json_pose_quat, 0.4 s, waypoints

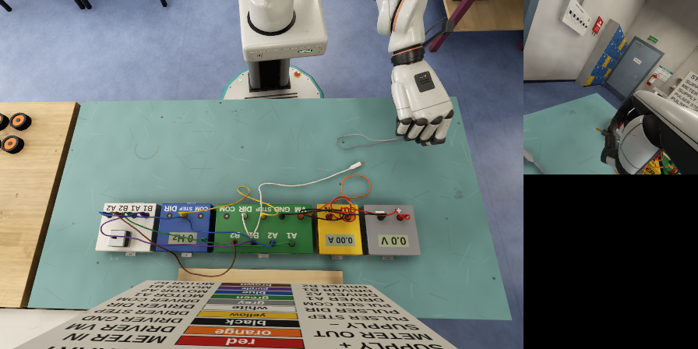R 607 322 136, 32 12 -94, 93 17 33, 0, tips 25 54 154, 27 78 157, 9 64 89, -14 61 79, -31 59 72. Base. Camera 884 -65 774, -32 -2 -95, 8 100 -5
{"arm": {"position": [0.607, 0.322, 0.136], "rotation": [0.086, 0.626, 0.761, 0.147], "gripper": 0.000, "thumb": [0.025, 0.054, 0.154], "index": [0.027, 0.078, 0.157], "middle": [0.009, 0.064, 0.089], "ring": [-0.014, 0.061, 0.079], "little": [-0.031, 0.059, 0.072]}, "base": [0.000, 0.000, 0.000]}

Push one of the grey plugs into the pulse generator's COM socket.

{"arm": {"position": [0.608, 0.322, 0.135], "thumb": [0.026, 0.059, 0.151], "index": [0.027, 0.074, 0.155], "little": [-0.030, 0.059, 0.073]}, "base": [-0.022, -0.018, 0.000]}
